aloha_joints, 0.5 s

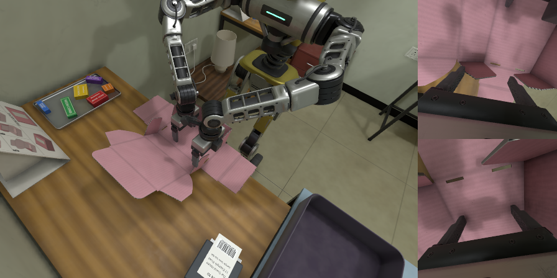R joints 86 14 -120 74 -85 59 -31, 481 -73 795, 0 0 -100, -100 -1 0, 100. L joints 91 12 -116 62 -77 68 -43, 545 85 871, 2 0 -100, -100 -1 -2, 96. Torso joints 428. Base. Camera 869 283 1500, -50 -30 -82, -64 76 11
[1.592, 0.214, -2.017, 1.078, -1.341, 1.185, -0.742, 0.87, 1.498, 0.239, -2.103, 1.292, -1.482, 1.029, -0.537, 0.91, 0.428, 0.000, 0.000, 0.000]

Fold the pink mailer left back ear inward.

[1.594, 0.258, -1.993, 1.183, -1.247, 1.307, -0.722, 0.86, 1.473, 0.227, -2.109, 1.262, -1.488, 1.011, -0.545, 0.91, 0.426, 0.000, 0.000, 0.000]
